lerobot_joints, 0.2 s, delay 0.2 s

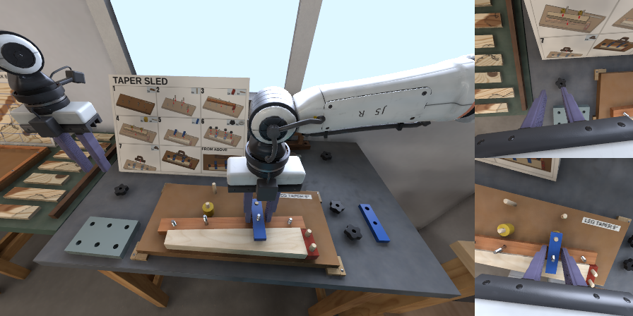R joints 108 20 -104 110 -76 78 -97, 373 -37 61, 0 0 -100, 5 -100 0, 35. L joints 121 61 -117 93 104 -90 32, 469 379 113, 0 0 -100, 5 -100 0, 35. Torso joints 326. Base. Camera 153 3 441, 74 3 -67, 3 -100 0
{"right_j1.pos": 108.2, "right_j2.pos": 20.0, "right_j3.pos": -103.6, "right_j4.pos": 109.8, "right_j5.pos": -76.0, "right_j6.pos": 77.9, "right_j7.pos": -96.8, "right_grip.pos": 28, "left_j1.pos": 121.1, "left_j2.pos": 61.3, "left_j3.pos": -117.1, "left_j4.pos": 93.3, "left_j5.pos": 104.1, "left_j6.pos": -89.9, "left_j7.pos": 31.6, "left_grip.pos": 28, "t1.pos": 325.7, "forward.pos": 0.0, "left.pos": 0.0, "turn_left.pos": 0.0}

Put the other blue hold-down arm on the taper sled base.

{"right_j1.pos": 111.1, "right_j2.pos": 22.2, "right_j3.pos": -100.6, "right_j4.pos": 109.8, "right_j5.pos": -72.2, "right_j6.pos": 81.6, "right_j7.pos": -98.7, "right_grip.pos": 34, "left_j1.pos": 121.1, "left_j2.pos": 61.3, "left_j3.pos": -117.1, "left_j4.pos": 93.3, "left_j5.pos": 104.2, "left_j6.pos": -89.9, "left_j7.pos": 31.6, "left_grip.pos": 28, "t1.pos": 325.8, "forward.pos": 0.0, "left.pos": 0.0, "turn_left.pos": 0.0}
